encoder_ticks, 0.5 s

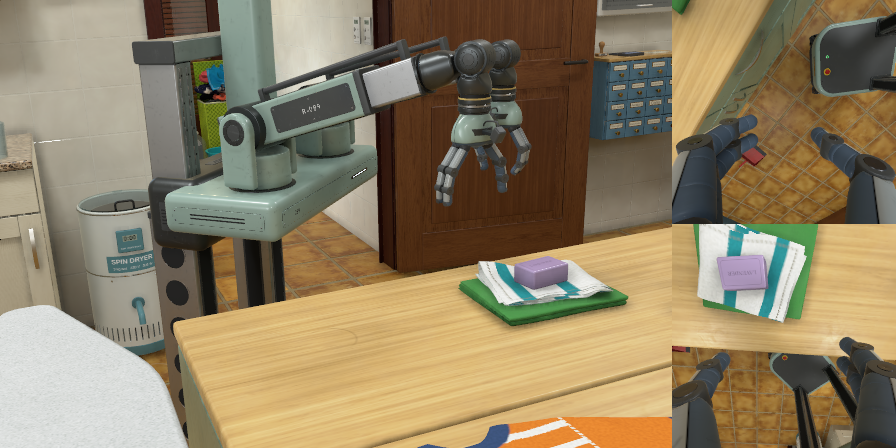R joints 6 107 89 0 -106 121, 536 -226 1036, 0 0 -100, -61 -79 0, 120, tips 0 -69 146, 12 68 147, -12 67 147. L joints -10 104 76 0 -104 0, 523 85 1013, 0 0 -100, -98 18 0, 58, tips 0 38 145, 12 -37 147, -12 -37 147. Torso joints 624. Camera 853 -1560 1404, -39 87 -30, 92 40 -4
2121,3262,89,2045,837,3429,120,0,-69,146,12,68,147,-12,67,147,1930,3236,76,2046,860,2046,58,0,38,145,12,-37,147,-12,-37,147,624

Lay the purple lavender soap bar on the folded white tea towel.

2121,3260,89,2045,839,3429,120,0,-69,146,12,68,147,-12,68,147,1930,3236,76,2046,860,2046,58,0,38,145,12,-37,147,-12,-38,147,624
